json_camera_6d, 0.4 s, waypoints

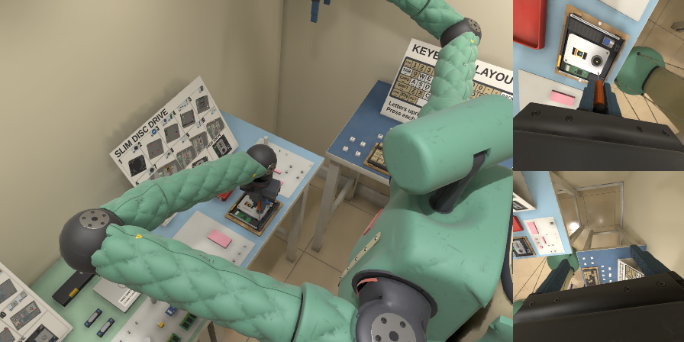R 211 -531 1395, 0 63 78, 44 -70 57, 110. L 10 102 1304, 0 63 78, 92 31 -24, 15. Camera 1978, 0 -63 -78
{"right": {"position": [0.211, -0.531, 1.395], "rotation": [-0.899, -0.343, 0.272, 0.438, -0.699, 0.566], "gripper": 0.110}, "left": {"position": [0.010, 0.102, 1.304], "rotation": [0.395, -0.715, 0.577, 0.919, 0.310, -0.244], "gripper": 0.015}}

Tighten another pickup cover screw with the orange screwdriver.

{"right": {"position": [0.212, -0.531, 1.395], "rotation": [-0.899, -0.343, 0.272, 0.438, -0.698, 0.566], "gripper": 0.110}, "left": {"position": [0.011, 0.103, 1.305], "rotation": [0.540, -0.653, 0.531, 0.842, 0.422, -0.336], "gripper": 0.009}}
